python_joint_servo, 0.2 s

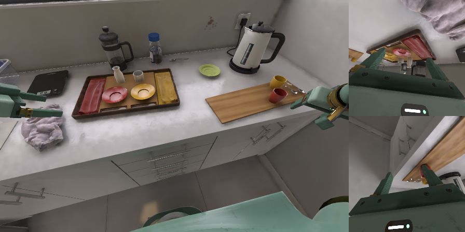R joints 50 117 -57 133 82 -68 100, 350 -539 112, 35 -35 -87, 71 70 0, 78. L joints 103 77 -95 103 124 -59 -14, 544 343 132, 44 -47 -76, 74 67 1, 109. Torso joints 275. Base. Head -12 52. Camera 166 -16 453, 60 -13 -79, -21 -98 0
right.servo_j([0.878, 2.042, -1.003, 2.316, 1.432, -1.179, 1.751])
right.gripper.move(0.078)
left.servo_j([1.791, 1.344, -1.661, 1.789, 2.165, -1.034, -0.238])
left.gripper.move(0.109)
torso.move(0.275)
base.move(0.000, 0.000, 0.000)
head.move(-0.209, 0.907)

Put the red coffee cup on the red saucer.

right.servo_j([0.878, 2.043, -1.004, 2.314, 1.432, -1.178, 1.748])
left.servo_j([1.788, 1.389, -1.657, 1.836, 2.161, -1.037, -0.234])
base.move(0.014, -0.004, 0.003)
